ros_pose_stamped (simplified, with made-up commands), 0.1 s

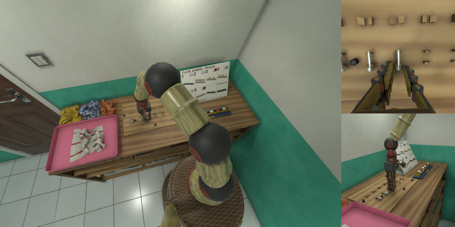R 570 229 40, 0 0 -100, 1 -100 0, 23. Base. Camera 45 178 931, 50 -13 -85, -25 -97 0
pose: {position: {x: 0.5704, y: 0.2285, z: 0.0404}, orientation: {x: 1.000, y: 0.003, z: -0.001, w: 0.000}}
gripper: {position: 0.0227}
base: {forward: 0.0000, left: 0.0000, turn_left: 0.000}

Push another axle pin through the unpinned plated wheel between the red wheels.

pose: {position: {x: 0.5703, y: 0.2287, z: 0.0363}, orientation: {x: 1.000, y: 0.003, z: 0.001, w: -0.001}}
